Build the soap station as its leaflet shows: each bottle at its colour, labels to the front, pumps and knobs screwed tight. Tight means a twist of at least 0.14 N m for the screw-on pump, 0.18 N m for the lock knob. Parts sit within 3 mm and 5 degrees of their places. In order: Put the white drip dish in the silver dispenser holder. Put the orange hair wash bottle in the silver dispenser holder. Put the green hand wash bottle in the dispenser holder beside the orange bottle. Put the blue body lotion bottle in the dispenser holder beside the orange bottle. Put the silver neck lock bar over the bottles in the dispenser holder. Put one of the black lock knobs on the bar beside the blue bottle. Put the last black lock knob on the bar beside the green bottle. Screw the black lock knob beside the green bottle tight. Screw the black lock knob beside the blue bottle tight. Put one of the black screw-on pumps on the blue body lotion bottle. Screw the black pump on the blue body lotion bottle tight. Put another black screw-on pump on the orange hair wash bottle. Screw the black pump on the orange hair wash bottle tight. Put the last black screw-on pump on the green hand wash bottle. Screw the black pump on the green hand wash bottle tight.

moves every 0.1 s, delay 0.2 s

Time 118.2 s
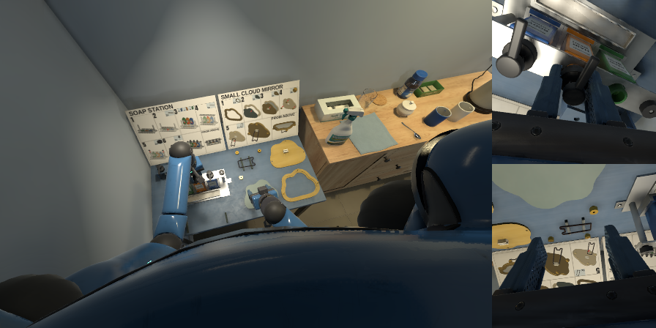C563 R514705323481578560405500470070e579641231 L445707337500600500413500451030e446648257

L500501500500546500500
L499501500500552500500
L499501500500554500500
L499501500500554500500
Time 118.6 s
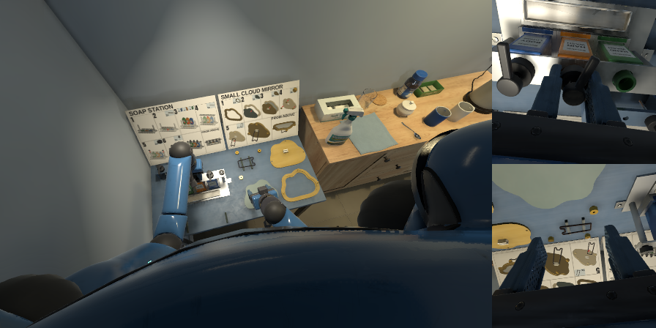C563 R514705323481578560405500470070e579641231 L445707337500600500400500493030e446648257

L499501500500554501500
L499501500500554501500
L499501500500554500500
L499501500500554500500
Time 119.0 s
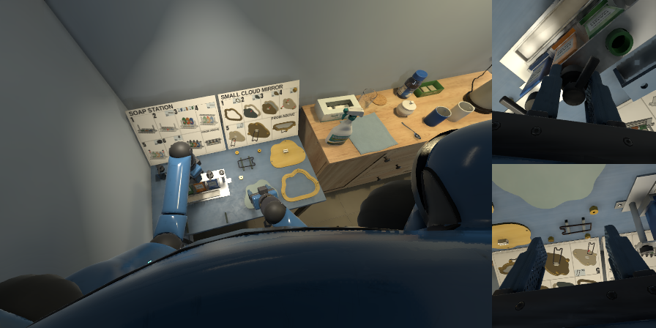C563 R514705323481578560405500470070e579641231 L445707337500600500427500568030e446647257

L500501500500554500500
L500501500500554500500
L499501500500554500500
L499501500500554500500
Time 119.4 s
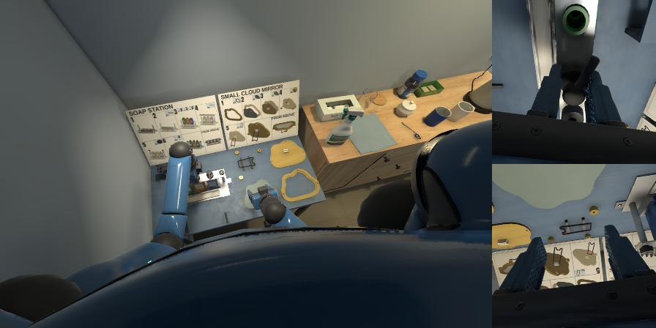C563 R514705323481578560405500470070e579641231 L445707337500600500501500600030e446647257

L500501500500554500500
L500501500500554500500
L500501500500550500514
L499501500500532500512
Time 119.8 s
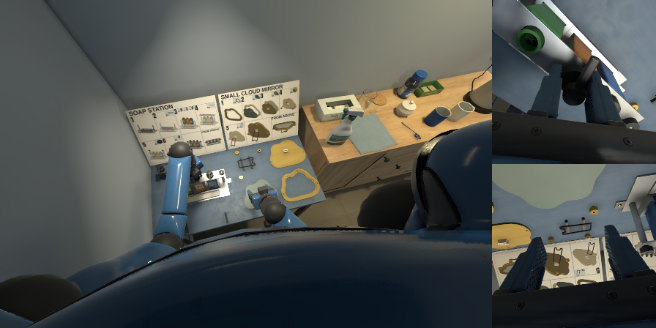C563 R514705323481578560405500470070e579641231 L445708337500600500574500567030e446647257

L499501500500513500500
hold
hold
hold
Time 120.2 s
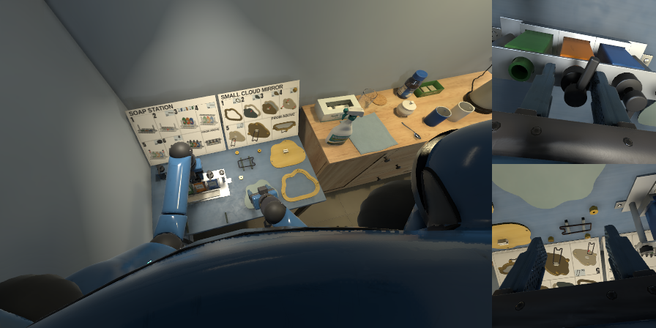C563 R514705323481578560405500470070e579641231 L445708337500600500597500524044e446647257

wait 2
L500492500500497500500
L501485500500493500500
L501479499500485500500
L500477499500476500500
